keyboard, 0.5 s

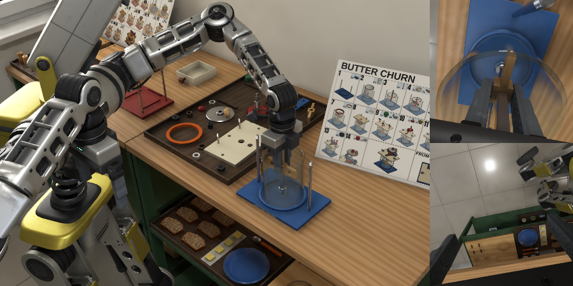R -259 620 747, 0 100 0, -71 0 70, 110. L 117 850 1077, 0 100 0, 72 0 69, 24. Base. Camera 970, -4 58 81, 100 7 0

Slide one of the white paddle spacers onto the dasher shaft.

L> z9
